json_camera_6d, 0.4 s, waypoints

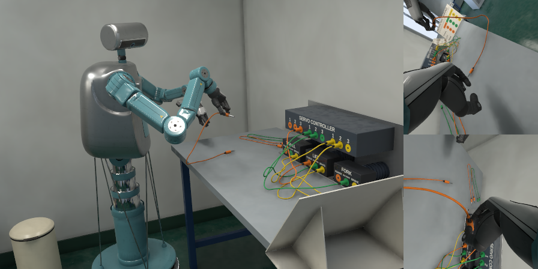R 113 -83 1813, 44 89 -14, 46 -9 88, 4, tips 18 33 106, 18 59 108, 7 45 63. L 18 -43 2197, 30 89 35, -41 -22 89, 13, tips 18 -27 107, 17 -66 108, 7 -44 74. Base. Camera 653, -7 -96 -26
{"right": {"position": [0.113, -0.083, 1.813], "rotation": [-0.772, 0.453, 0.446, 0.457, -0.092, 0.885], "gripper": 0.004, "thumb": [0.018, 0.033, 0.106], "index": [0.018, 0.059, 0.108], "middle": [0.007, 0.045, 0.063]}, "left": {"position": [0.018, -0.043, 2.197], "rotation": [-0.863, 0.410, -0.297, -0.408, -0.216, 0.887], "gripper": 0.013, "thumb": [0.018, -0.027, 0.107], "index": [0.017, -0.066, 0.108], "middle": [0.007, -0.044, 0.074]}, "base": [0.000, 0.000, 0.000]}

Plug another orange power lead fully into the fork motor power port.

{"right": {"position": [0.114, -0.083, 1.813], "rotation": [-0.773, 0.451, 0.446, 0.456, -0.093, 0.885], "gripper": 0.000, "thumb": [0.018, 0.043, 0.101], "index": [0.020, 0.048, 0.102], "middle": [0.007, 0.045, 0.063]}, "left": {"position": [0.019, -0.043, 2.196], "rotation": [-0.863, 0.409, -0.296, -0.408, -0.218, 0.887], "gripper": 0.012, "thumb": [0.018, -0.027, 0.106], "index": [0.017, -0.066, 0.108], "middle": [0.007, -0.044, 0.074]}, "base": [0.034, -0.101, 0.059]}
